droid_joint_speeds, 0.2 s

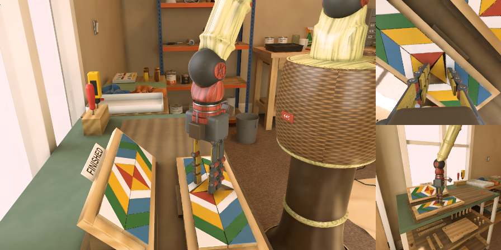R joints -20 36 38 77 0 28 -10, 595 202 60, 0 0 -100, 50 -87 0, 40. Torso joints 373. Base. Camera 837 759 445, -31 -88 -37, -94 34 -1

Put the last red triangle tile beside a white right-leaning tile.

[0.06, -0.11, 0.02, 0.10, 0.00, 0.00, -0.08, 0.69, 0.000, 0.000, 0.000, 0.00]
